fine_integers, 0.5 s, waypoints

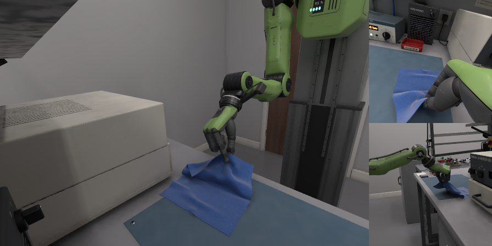R 548 -68 930, 12 34 -93, 97 -26 3, 0, tips 14 38 125, 17 51 126, 6 45 65, -10 42 57. Camera 915 188 1182, -63 -71 -32, -73 68 -7
54796,-6810,93021,-22960,-17778,-4536,0,1433,3805,12528,1659,5132,12556,637,4462,6485,-1029,4236,5729

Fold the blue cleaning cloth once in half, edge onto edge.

51548,-6598,91604,-23550,-14708,-6265,41,1563,4954,12173,1788,4375,12300,639,4470,6486,-1027,4239,5721
